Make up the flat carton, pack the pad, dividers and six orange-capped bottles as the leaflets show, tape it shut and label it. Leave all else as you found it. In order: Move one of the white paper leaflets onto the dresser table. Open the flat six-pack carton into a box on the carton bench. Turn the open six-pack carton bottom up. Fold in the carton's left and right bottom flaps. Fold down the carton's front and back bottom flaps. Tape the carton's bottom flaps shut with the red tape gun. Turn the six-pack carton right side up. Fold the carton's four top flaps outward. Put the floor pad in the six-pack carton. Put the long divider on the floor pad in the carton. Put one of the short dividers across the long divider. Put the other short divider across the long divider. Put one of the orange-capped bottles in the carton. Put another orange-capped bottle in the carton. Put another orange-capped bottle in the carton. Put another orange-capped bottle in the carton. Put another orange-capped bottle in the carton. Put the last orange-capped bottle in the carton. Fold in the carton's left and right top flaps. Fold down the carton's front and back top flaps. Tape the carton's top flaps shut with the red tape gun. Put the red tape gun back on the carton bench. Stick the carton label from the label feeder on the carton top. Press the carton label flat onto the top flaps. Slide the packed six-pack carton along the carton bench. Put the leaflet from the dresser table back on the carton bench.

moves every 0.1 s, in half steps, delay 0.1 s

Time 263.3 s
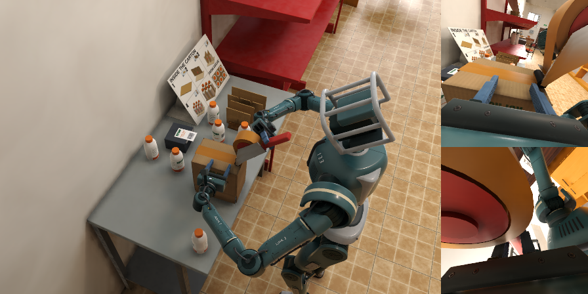C552 R542793484507461408565572475022e594831582 L496836493533516593594500466066e522826382

R527520491503500507500
R523524492503498507500
R517528493503498506500
R511532494503500504500
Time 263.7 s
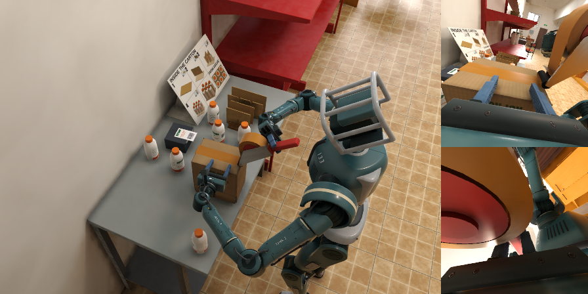C552 R550797482512466407557579478022e597832583 L496836493533516593594501466066e522827382

R504532497500502502500
R494532501
R489534504499502496500
R483536505
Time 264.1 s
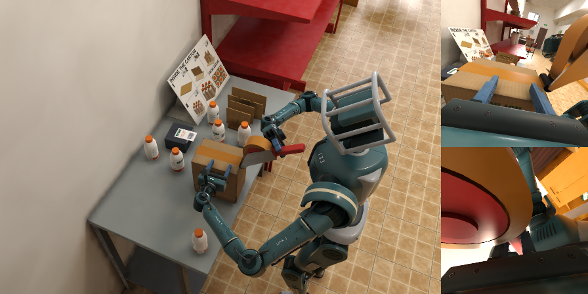C552 R553802480514468406552583479023e598835582 L497836493533516593594501466066e522827382

R485532505
R485532505e506508499
R485532505498500490500
R489526504
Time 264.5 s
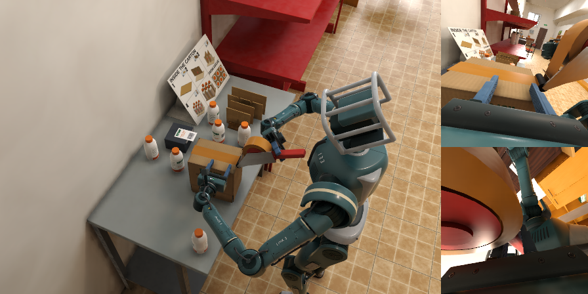C552 R552808481512468406554582479023e600836582 L496836493533516593594501466066e522827382

R500514500
R502510500
hold
R498502500
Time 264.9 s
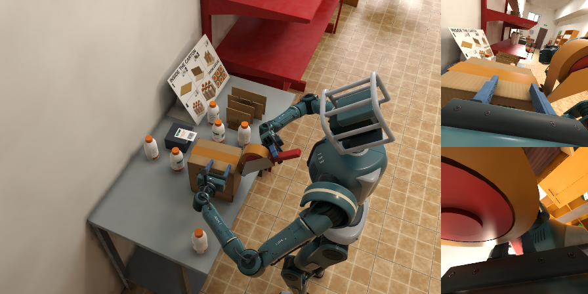C552 R551811481512467406556580479023e601837581 L496836493533516593594500466066e522827382

hold
hold
hold
R502490502501496508500
R507482505504492509500 L500518498
